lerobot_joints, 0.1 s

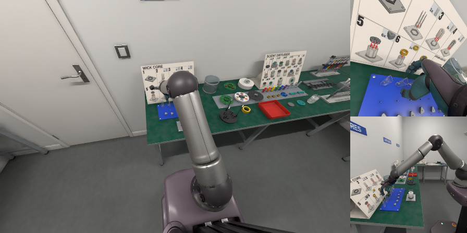R joints -16 50 -6 77 -35 26 62, 708 89 859, 0 0 -100, 94 -34 -1, 49, tips 15 16 124, 23 79 126, 6 82 125, -10 40 66, -21 39 59. Torso joints 638. Base. Head -9 52. Camera 18 143 1517, 61 -9 -79, -15 -99 0
{"j1.pos": -15.7, "j2.pos": 50.0, "j3.pos": -6.1, "j4.pos": 77.1, "j5.pos": -35.3, "j6.pos": 25.5, "j7.pos": 61.7, "grip.pos": 51, "thumb_x.pos": 15.0, "thumb_y.pos": 16.2, "thumb_z.pos": 124.5, "index_x.pos": 23.4, "index_y.pos": 78.8, "index_z.pos": 125.6, "middle_x.pos": 6.2, "middle_y.pos": 82.3, "middle_z.pos": 125.4, "ring_x.pos": -10.4, "ring_y.pos": 40.3, "ring_z.pos": 65.8, "little_x.pos": -21.2, "little_y.pos": 39.1, "little_z.pos": 59.4, "t1.pos": 637.9, "forward.pos": 0.0, "left.pos": 0.0, "turn_left.pos": 0.0, "pan.pos": -8.6, "tilt.pos": 51.6}

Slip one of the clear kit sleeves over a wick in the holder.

{"j1.pos": -16.0, "j2.pos": 51.0, "j3.pos": -6.7, "j4.pos": 77.0, "j5.pos": -35.4, "j6.pos": 24.6, "j7.pos": 62.4, "grip.pos": 36, "thumb_x.pos": 15.0, "thumb_y.pos": 21.7, "thumb_z.pos": 124.4, "index_x.pos": 23.4, "index_y.pos": 71.1, "index_z.pos": 125.5, "middle_x.pos": 6.2, "middle_y.pos": 72.8, "middle_z.pos": 125.4, "ring_x.pos": -10.1, "ring_y.pos": 40.5, "ring_z.pos": 65.4, "little_x.pos": -20.8, "little_y.pos": 39.1, "little_z.pos": 59.2, "t1.pos": 637.9, "forward.pos": 0.0, "left.pos": 0.0, "turn_left.pos": 0.0, "pan.pos": -8.6, "tilt.pos": 51.6}
